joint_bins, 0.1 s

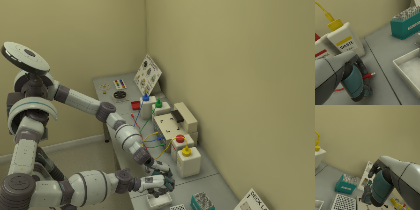R joints 70 101 -82 116 -4 -29 101, 590 -644 243, 52 -14 -84, 82 -21 54, 16, tips 24 33 133, 26 84 135, 8 54 93. L joints 71 -11 -89 65 23 -74 88, 668 -371 -2, 0 -11 -99, -100 -3 0, 5, tips 24 -39 133, 27 -74 135, 8 -54 92. Torso joints 549. Base. Camera 250 -1488 1394, 27 78 -56, 95 -33 0

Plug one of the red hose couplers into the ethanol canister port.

128 128 128 128 128 128 128 34 128 128 128 128 128 128 128 128 128 128 128 128 128 128 128 128 0 128 123 125 129 133 125 128 128 127 128 128 128 128
